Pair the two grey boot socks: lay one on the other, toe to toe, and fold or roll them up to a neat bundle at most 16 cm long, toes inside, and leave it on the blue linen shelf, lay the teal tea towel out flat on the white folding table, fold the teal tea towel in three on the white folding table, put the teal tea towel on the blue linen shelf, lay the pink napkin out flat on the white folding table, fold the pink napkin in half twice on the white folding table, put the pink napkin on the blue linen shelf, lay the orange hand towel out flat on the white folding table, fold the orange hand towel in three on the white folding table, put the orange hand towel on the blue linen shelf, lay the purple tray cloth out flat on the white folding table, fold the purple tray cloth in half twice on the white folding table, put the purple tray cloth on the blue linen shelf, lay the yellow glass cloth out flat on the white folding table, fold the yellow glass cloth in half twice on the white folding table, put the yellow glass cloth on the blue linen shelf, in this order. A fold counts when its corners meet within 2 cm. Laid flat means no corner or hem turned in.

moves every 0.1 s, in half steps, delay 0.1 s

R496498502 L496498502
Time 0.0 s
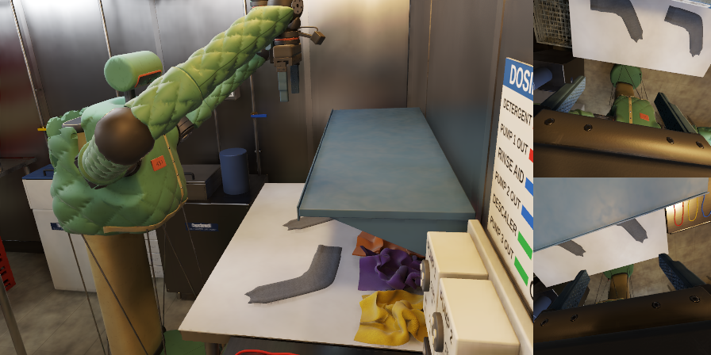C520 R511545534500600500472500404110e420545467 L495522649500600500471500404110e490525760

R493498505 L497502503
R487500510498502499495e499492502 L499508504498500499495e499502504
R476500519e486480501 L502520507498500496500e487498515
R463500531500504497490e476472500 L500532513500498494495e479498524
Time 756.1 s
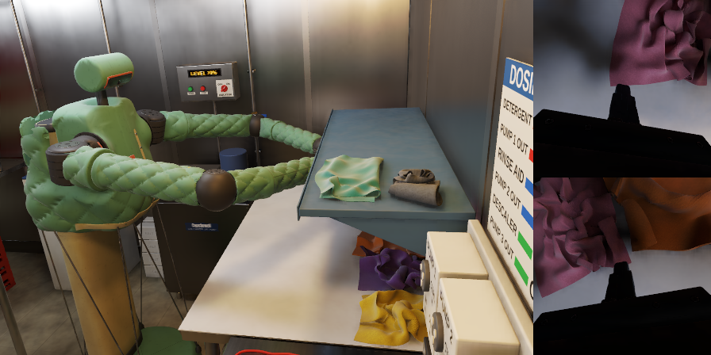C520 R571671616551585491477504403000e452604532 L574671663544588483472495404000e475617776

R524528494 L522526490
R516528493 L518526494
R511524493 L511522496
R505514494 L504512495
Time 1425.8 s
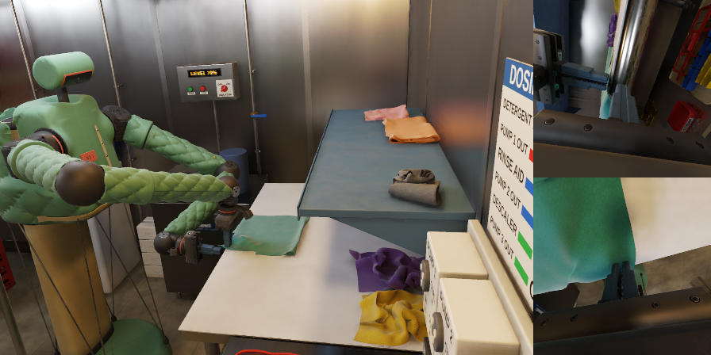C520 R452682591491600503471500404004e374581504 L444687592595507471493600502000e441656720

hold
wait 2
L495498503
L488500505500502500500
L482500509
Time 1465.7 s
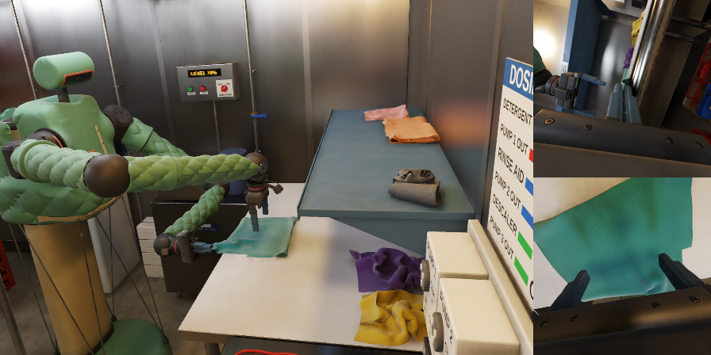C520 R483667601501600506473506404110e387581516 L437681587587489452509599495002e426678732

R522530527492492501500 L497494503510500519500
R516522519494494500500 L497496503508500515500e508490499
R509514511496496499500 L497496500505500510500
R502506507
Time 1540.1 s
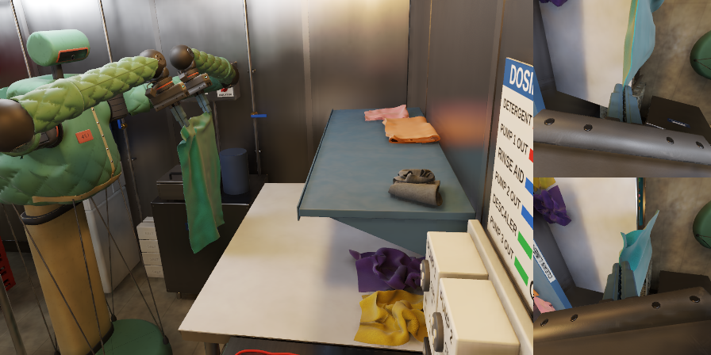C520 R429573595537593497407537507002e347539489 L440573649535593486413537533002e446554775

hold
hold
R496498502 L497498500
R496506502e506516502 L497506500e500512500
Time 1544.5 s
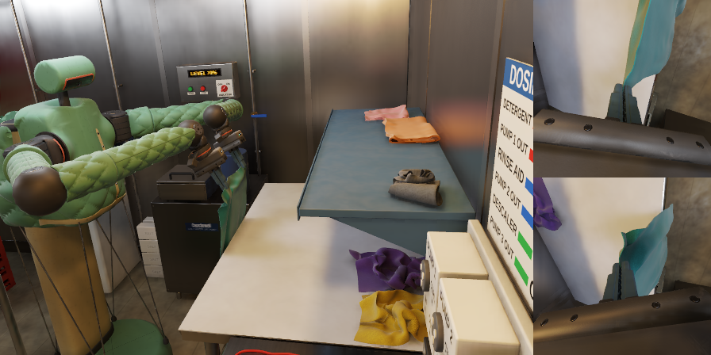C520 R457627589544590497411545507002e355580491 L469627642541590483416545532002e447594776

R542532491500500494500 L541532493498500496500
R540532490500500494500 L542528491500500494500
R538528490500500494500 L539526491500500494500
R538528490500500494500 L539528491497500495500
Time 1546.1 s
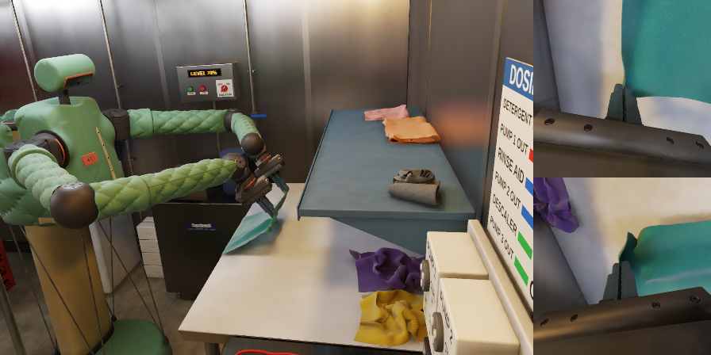C520 R497651580557582495418557506002e369594499 L508651634553582479423557529002e449607769

R546516489500500494500 L546520486498500496500
R547516488500500494500 L547518488497500495500
R549516486500500494500e532516527 L546516489498500493500
R549514489500500494500 L543514489498500493500e509512468
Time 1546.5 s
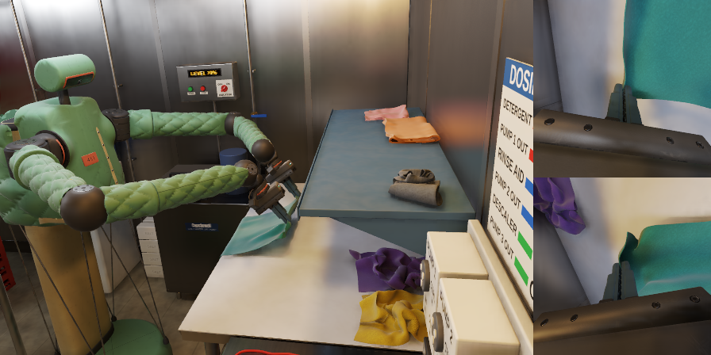C520 R508656577560580495420560507002e373597503 L519656631556580478425560528002e450610764

R547514491500500494500 L546512489
R545514491500500494500 L549506489497500495500
R542520491500500494500 L544516488497500495500
R549512489498500493500 L547514488498500493500
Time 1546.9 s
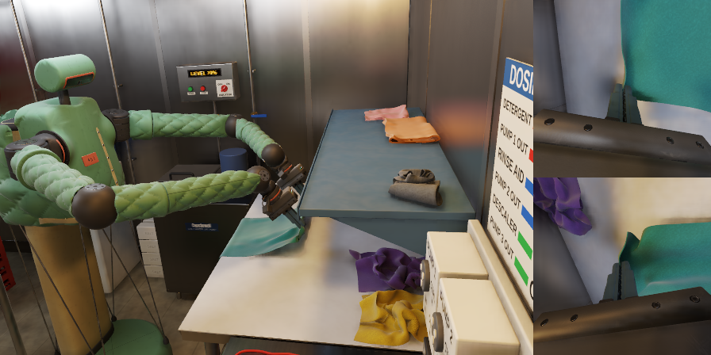C520 R518660575562578495422562506002e378599507 L529660628558578477427563528002e451611760

R552510489499500492500 L549514486498500493500
R550514488499500492500 L549516489498500493500
R551512486499500492500 L550514488498500493500
R553508484499500492500 L552512489498500493500e508514454
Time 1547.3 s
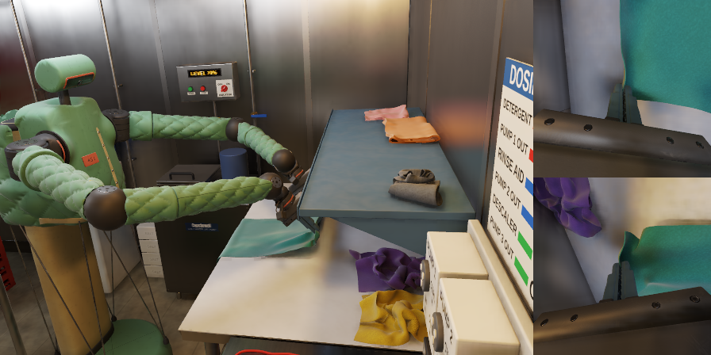C520 R530664572566575495425566506002e383602512 L541664626561575476430566527002e452614754

R552508482499500492500 L550512490497500492500
R549510486499500492500 L547510491497500492500
R543508489 L543508492498498493500
R536506494500500494500 L536506491
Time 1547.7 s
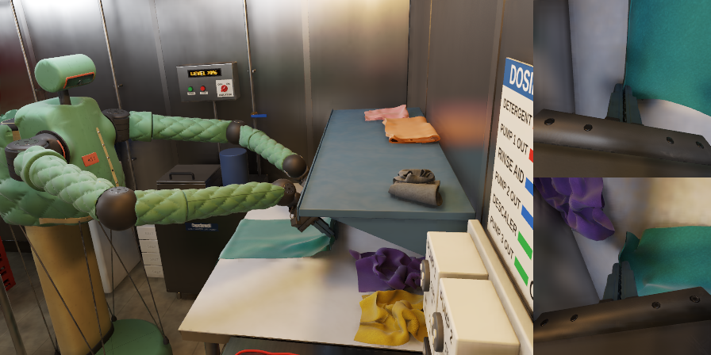C520 R542667569570572494429570506002e388606518 L552667623565572474433570525002e453616748

R524502497 L525504492498500496500
R510502498498500496500 L516500493
hold
R497498500 L498496499
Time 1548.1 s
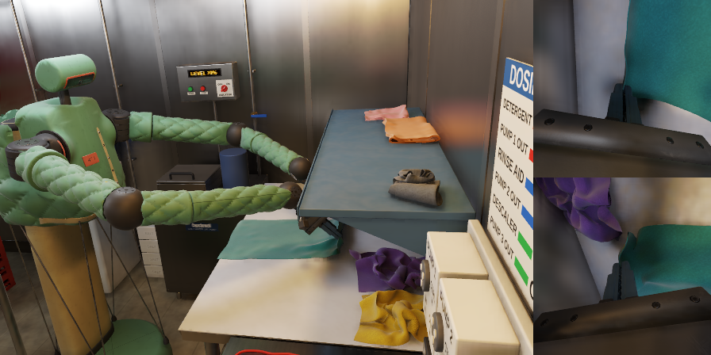C520 R547668568571570494430572505002e391607522 L558669622567570474435571525002e454618744

L497496500
hold
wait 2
L497496497
hold
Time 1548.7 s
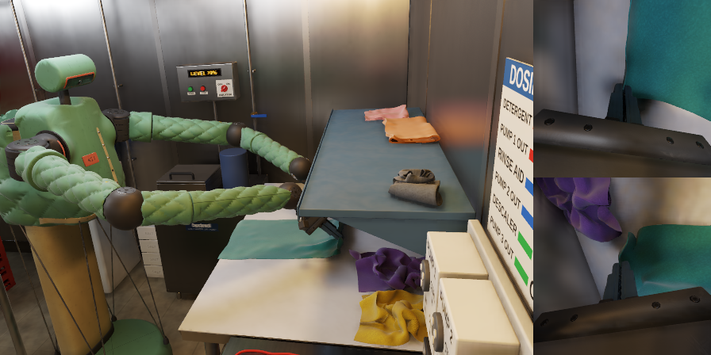C520 R547668568572570494431572505002e391608522 L558669622567570474435571525002e454618744

L497496497
hold
hold
R497496500
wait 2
R494494500 L493494502
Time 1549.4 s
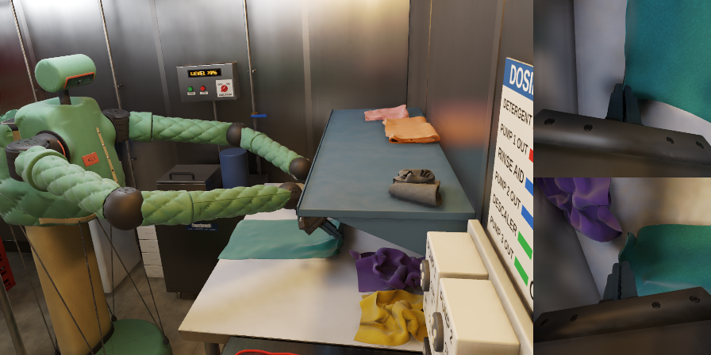C520 R547668568572570494431572505002e391608522 L558669622567570474435571525002e454618743

R489490501 L487488502
R482484503 L480480504
R474478506501500498500 L472476508e502494501
R465476507 L465474507500500497500
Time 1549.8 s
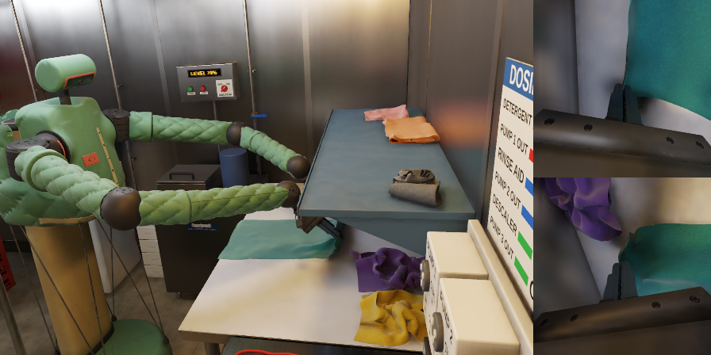C520 R545666569572569494431572505002e390607521 L555666622567570474435572524002e454617745

R461474506 L462472507
R461476506 L461474506
R459482507 L461480509
R459488507 L460486510
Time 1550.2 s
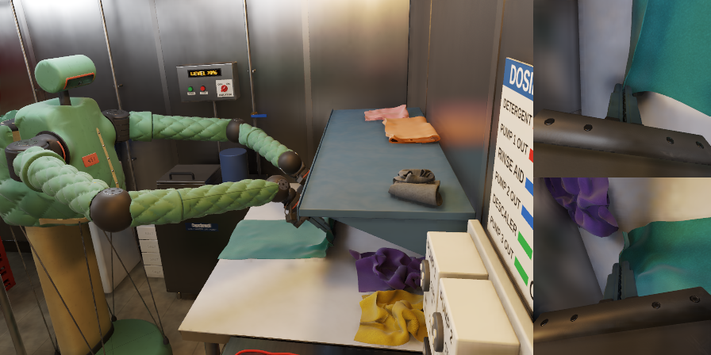C520 R536661570572569494431572506002e385605515 L547662624568569474435572524002e453615751

R461490509 L457490511
R459492507e491500492 L454492511
R458494509 L453492509
R457496508500500497500 L451492505500500497500
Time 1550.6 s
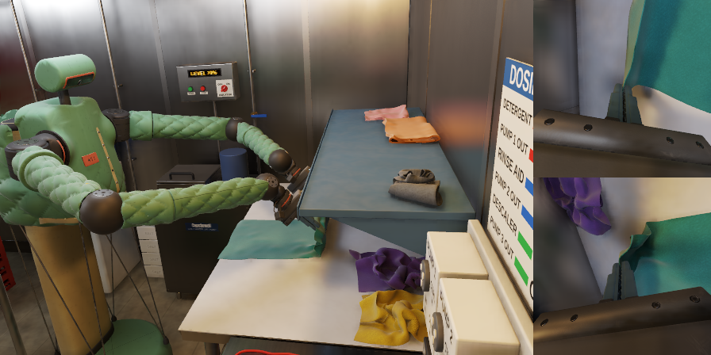C520 R528660572572569494431572506002e381604510 L539660626568569474435572524002e451615757

R456500505 L451496505
R459496505 L454494505
R459496505 L455498506
R458500506 L455504509498500499500
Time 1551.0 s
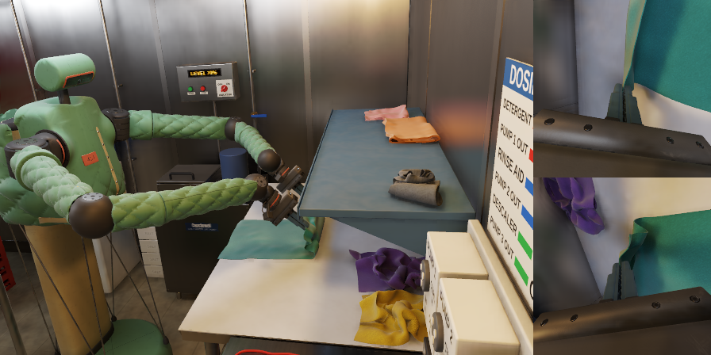C520 R520660573573568494432573505002e376604506 L528659627568568474436573524002e450615761

R458502506500500497500 L457506508e498510506
R456508505e488512490 L457510508
R455514506 L458514506501500498500
R458516506 L459520507
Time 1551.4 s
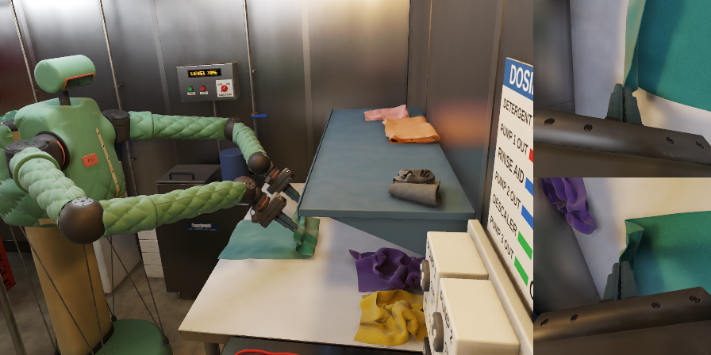C520 R511662574574567494433574505002e371606501 L519662629569568473437574524002e448617765

R459520507 L462522507498500499500
R462520507500500497500 L467522508498500499500
R465520507 L469520508
R472518505 L473514504
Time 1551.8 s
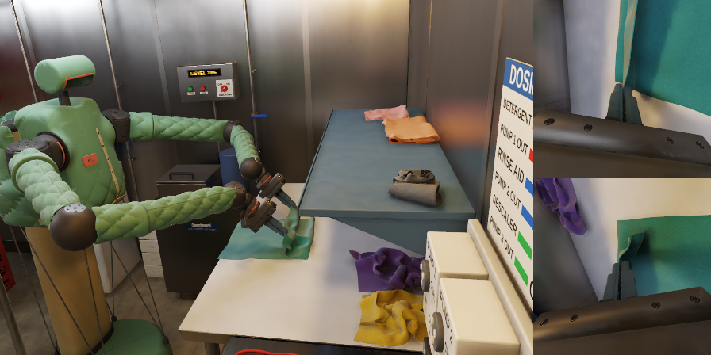C520 R502666576574567494433574505002e366608498 L512667631569567473437574523002e447620768

R483510504 L480508502
R490504502 L489504501
hold
hold
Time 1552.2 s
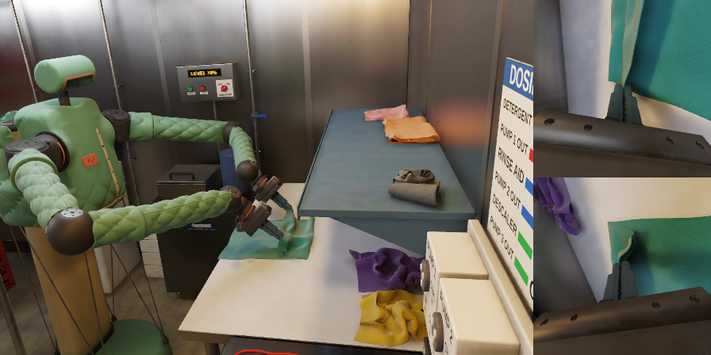C520 R499669576574567494433574505002e364611497 L509669631569567473437574524002e446622769

hold
R494498500 L492498501e502500491
R490502502 L489500501
R485506505 L486504504
R481510507 L483510504
